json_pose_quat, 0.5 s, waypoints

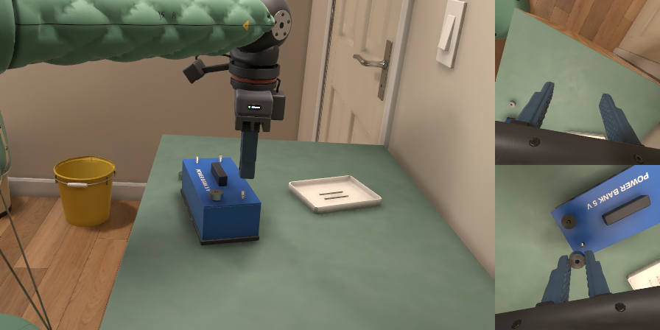R 681 -412 123, 0 1 -100, 5 100 1, 20. L 716 19 203, -1 0 -100, 98 20 -1, 60. Camera 598 -1126 416, 11 92 -38, 99 -9 7
{"right": {"position": [0.681, -0.412, 0.123], "rotation": [0.001, -0.026, -1.000, -0.004], "gripper": 0.020}, "left": {"position": [0.716, 0.019, 0.203], "rotation": [0.003, -0.634, -0.774, 0.001], "gripper": 0.060}}

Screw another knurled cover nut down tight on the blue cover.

{"right": {"position": [0.677, -0.403, 0.114], "rotation": [0.002, 0.078, -0.997, -0.003], "gripper": 0.014}, "left": {"position": [0.717, 0.019, 0.203]}}
